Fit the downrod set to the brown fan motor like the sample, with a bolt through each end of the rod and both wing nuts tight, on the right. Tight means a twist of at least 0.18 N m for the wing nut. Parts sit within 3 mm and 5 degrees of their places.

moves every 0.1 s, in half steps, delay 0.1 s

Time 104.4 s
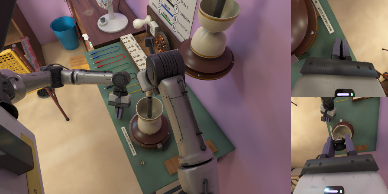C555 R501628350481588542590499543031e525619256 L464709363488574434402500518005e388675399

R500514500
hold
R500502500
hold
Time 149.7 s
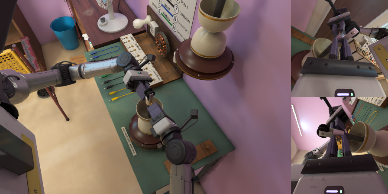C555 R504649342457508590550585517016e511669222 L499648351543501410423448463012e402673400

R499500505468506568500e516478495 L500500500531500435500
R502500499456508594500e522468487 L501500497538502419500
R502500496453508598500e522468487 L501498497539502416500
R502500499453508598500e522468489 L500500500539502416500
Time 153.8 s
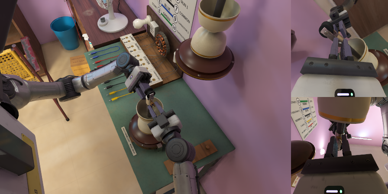C555 R504649341457507590416535457016e520655219 L499649351543501410441576473012e405684388

R498502501548492397500e476542507 L500500500460498585500
R498500501548492397500e476538510 L500500500460498582500
R500500500548492397500e476538510 L498500501460500582500
R500498500548492397500e477534512 L500500500460500582500
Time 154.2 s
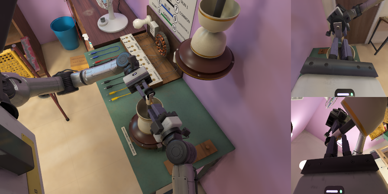C555 R504650341457507590464590476016e516662219 L499649351543501410411519458012e403679394

R500500500548492397500e479532512 L500500500461500584500
R499500503546492401500e480528514 L499498498463500578500
R494500510536494423500e485520518 L499498498476500549500
R492500519521496457500e492508521 L500500500494500513500
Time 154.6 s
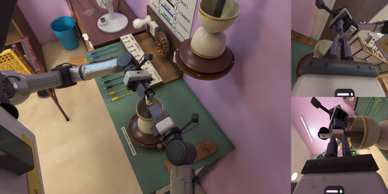C555 R504649341457508590536593509016e511669222 L499648351543501410419455461012e402674399

R493500516493502516500e504496511 L500500500515500470500
R497500507468506568500e513484499 L500500500531500435500
R502500499458508593500e518476491 L499500498538500419500
R502500496453506598500e519472489 L499500498539502416500
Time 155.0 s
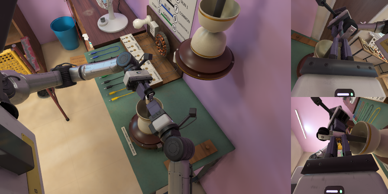C555 R503649344457507590532594508016e511669224 L499649352543501410414471458012e402676398

R502502499453506598500e522470489 L500500500539502416500
R500500500453508598500 L500500500539502416500
R500500500454508599500 L500500500539500416500
R500500500454508599500 L501500497539500416500
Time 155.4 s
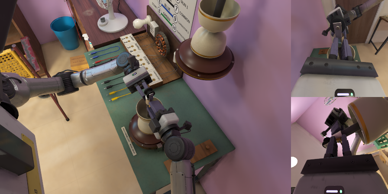C555 R503649344457507590463590475016e516663222 L499649351543501410416536460012e404681392

R500500500453508598500e523460491 L500500500539500416500
R501500497457506588500e523458491 L500500500534502428500
R506500490479504543500 L502500499509500483500
R508500481506500490500 L500500500480500545500
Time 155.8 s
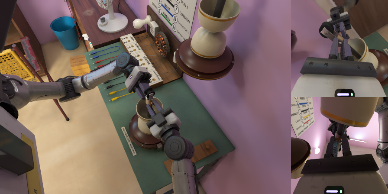C555 R503649344457507590416534457016e520655221 L499649351544501410452585478012e406685386

R505500485528496441500 L498500501463500578500
R501500495543492412500 L498500501461500584500
R500500500548492397500e477540509 L500500500461500584500
R501502502548492397500e480534510 L500500500460498582500
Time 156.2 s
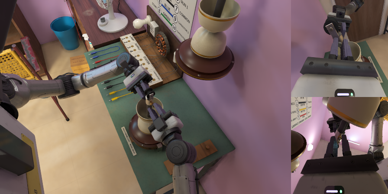C555 R504649341457507590433565463016e517660219 L499649351543501410422550463012e405682391

R500498500548492397500e478532511 L499500498460498582500
R500500500548492397500e477532512 L499500498461500584500
R498500501549492394500e478530511 L500500500460500585500
R499500503547492400500e480526514 L501500502463498578500
